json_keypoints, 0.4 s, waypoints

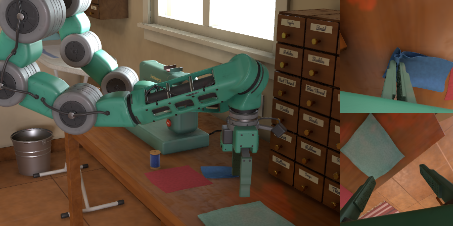R 457 -306 170, 0 0 -100, 0 -100 0, 104. L 524 118 -4, 1 0 -100, -100 -4 -1, 5. Base. Camera 266 -1377 659, 3 96 -29, 100 -3 0
{"right": {"points": [456.4, -306.5, 290.0, 456.5, -244.5, 170.0, 456.5, -368.5, 170.0]}, "left": {"points": [523.0, 118.7, 116.0, 511.2, 118.0, -4.1, 536.4, 118.9, -4.0]}, "base": [0.0, 0.0, 0.000]}

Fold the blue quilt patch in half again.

{"right": {"points": [456.1, -306.6, 289.9, 456.1, -244.6, 169.9, 456.0, -368.6, 169.9]}, "left": {"points": [517.0, 117.8, 115.4, 512.5, 118.2, -5.0, 532.5, 118.7, -4.1]}, "base": [0.1, 0.2, 0.000]}
